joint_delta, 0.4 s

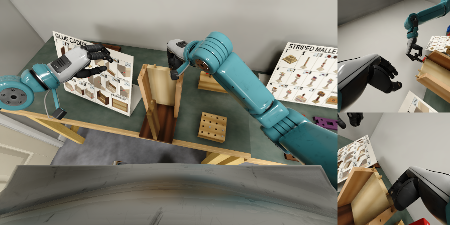R joints 40 16 -46 112 18 -76 34, 493 -9 1089, 21 17 -96, 88 39 26, 0, tips 21 45 80, 17 47 124, 6 44 74. L joints 65 81 -90 128 -87 -14 143, 435 194 1153, 64 -42 -65, -33 62 -72, 21, tips 15 -29 124, 21 -65 126, 4 -65 126. Torso joints 441. Base. Head 0 62. Camera 92 0 1479, 47 0 -88, 0 -100 0

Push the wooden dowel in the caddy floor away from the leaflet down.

R507496500496508480498500t500500500i499506502m500500500 L501500501499501501500501t500500500i500500500m500500500 B500500500
